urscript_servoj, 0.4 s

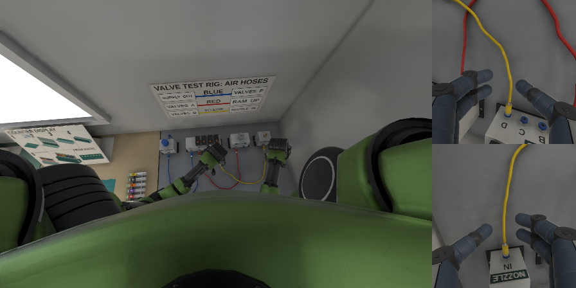R joints 23 -22 114 -32 -78 -111, 297 -363 963, 0 9 -100, -1 100 9, 29, tips 0 -24 145, 12 23 146, -12 23 147. L joints -50 -9 104 -14 -110 -42, 289 -33 961, 0 -33 -94, -1 94 -33, 29, tips 0 24 145, 12 -22 146, -12 -23 147. Torso joints 840. Base. Head -5 69. Camera 87 -5 1819, 36 -3 -93, -8 -100 0
servoj([0.4048, -0.3922, 1.9896, -0.5608, -1.3641, -1.9330]) # right
rq_move(196) # right
set_thumb([0.000, -0.024, 0.145]) # right
set_index([0.012, 0.023, 0.146]) # right
set_middle([-0.012, 0.023, 0.147]) # right
servoj([-0.8727, -0.1574, 1.8093, -0.2445, -1.9262, -0.7416]) # left
rq_move(196) # left
set_thumb([0.000, 0.024, 0.145]) # left
set_index([0.012, -0.022, 0.146]) # left
set_middle([-0.012, -0.023, 0.147]) # left
set_torso([0.840])
set_base([0.000, 0.000, 0.0000])
set_head([-0.0800, 1.2013])

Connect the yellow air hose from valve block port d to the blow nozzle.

halt
